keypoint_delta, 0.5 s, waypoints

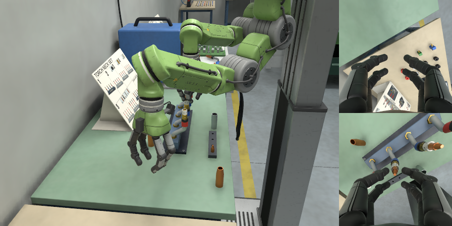R 71 468 1058, 0 100 1, 64 0 77, 26, tips 18 -21 147, 18 21 146, -18 21 146, -18 -21 146. L -59 452 617, -5 100 -6, 79 0 -61, 34, tips 18 25 147, 18 -25 146, -18 -25 146, -18 25 146. Base. Camera 652, -1 45 89, 100 3 0

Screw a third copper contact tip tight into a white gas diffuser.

R501500498507499508494499492t500506499i500496500m500496500r500504500 L500500500t500500500i500500500m500501500r500499500 B500500500
